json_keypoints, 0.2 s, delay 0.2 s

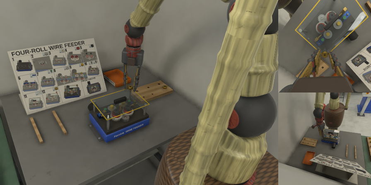R 587 23 152, 0 0 -100, 58 81 0, 31. Base. Camera -198 441 726, 71 -42 -57, -46 -88 8
{"arm": {"points": [586.7, 22.4, 271.8, 572.1, 1.8, 151.7, 601.9, 43.6, 151.9]}, "base": [0.0, 0.0, 0.000]}

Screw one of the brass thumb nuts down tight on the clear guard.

{"arm": {"points": [587.4, 23.5, 270.1, 583.4, 5.6, 150.1, 590.9, 41.2, 150.1]}, "base": [-0.1, -0.1, 0.000]}
